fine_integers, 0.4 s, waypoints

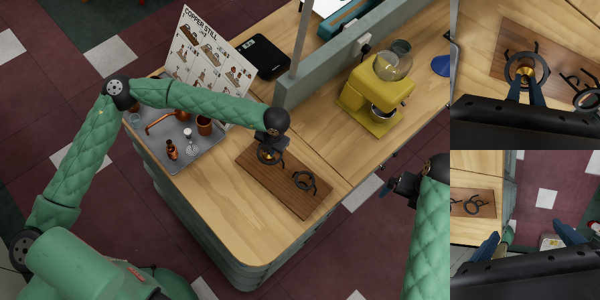R 639 -651 341, 0 0 -100, 0 -100 0, 110. L 727 -238 108, 0 1 -100, -12 -99 -1, 17. Camera 148 -387 1291, 39 22 -90, 47 -88 -1
63938,-65103,34110,-31413,-5,31,11000,72731,-23752,10809,-31290,1808,51,1698

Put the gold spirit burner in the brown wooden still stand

63932,-65155,34096,-31422,-10,19,11000,72423,-23757,7283,-31343,1606,12,787
